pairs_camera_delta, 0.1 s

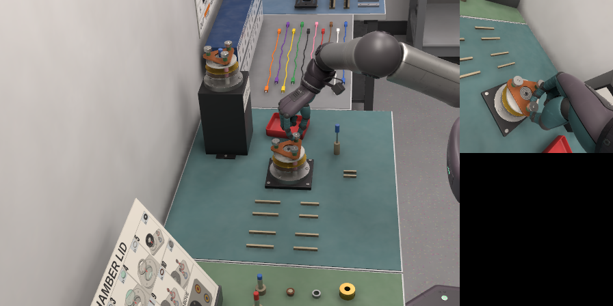R 184 -53 1812, 8 80 60, -93 28 -24, 6, tips 9 31 124, 21 59 126, 7 45 69, -10 42 62, -21 41 55. Base. Camera 1180, -8 -80 -60

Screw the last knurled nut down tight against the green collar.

position x=+0 y=+0 z=+0 rotation rx=+0.0 ry=+0.1 rz=+0.0 grip=-6 thumb thumb_x=+9 thumb_y=+9 thumb_z=-3 index index_x=-3 index_y=-10 index_z=-4 middle middle_x=+0 middle_y=+0 middle_z=-1 ring ring_x=+0 ring_y=+0 ring_z=+0 little little_x=+0 little_y=+0 little_z=+0
